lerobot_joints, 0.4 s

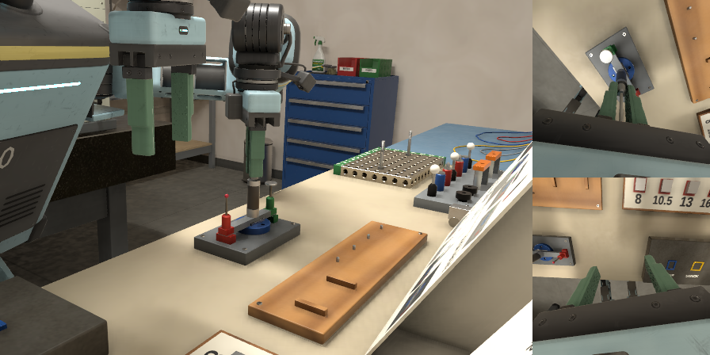R joints 137 34 -81 108 -70 103 -103, 440 -131 212, 0 0 -100, 0 -100 0, 70. L joints 114 32 -69 110 92 -109 -70, 455 124 122, 0 0 -100, 52 -85 0, 13. Torso joints 376. Camera 696 -588 310, -29 92 -26, 95 31 4
{"right_j1.pos": 137.2, "right_j2.pos": 34.2, "right_j3.pos": -81.0, "right_j4.pos": 107.8, "right_j5.pos": -69.7, "right_j6.pos": 102.9, "right_j7.pos": -102.7, "right_grip.pos": 64, "left_j1.pos": 114.2, "left_j2.pos": 31.6, "left_j3.pos": -69.1, "left_j4.pos": 110.5, "left_j5.pos": 92.5, "left_j6.pos": -108.6, "left_j7.pos": -70.1, "left_grip.pos": 12, "t1.pos": 375.8}

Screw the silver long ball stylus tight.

{"right_j1.pos": 137.2, "right_j2.pos": 34.2, "right_j3.pos": -81.0, "right_j4.pos": 107.8, "right_j5.pos": -69.7, "right_j6.pos": 102.9, "right_j7.pos": -102.7, "right_grip.pos": 64, "left_j1.pos": 113.3, "left_j2.pos": 31.2, "left_j3.pos": -67.9, "left_j4.pos": 110.4, "left_j5.pos": 91.9, "left_j6.pos": -109.6, "left_j7.pos": -107.1, "left_grip.pos": 9, "t1.pos": 375.8}
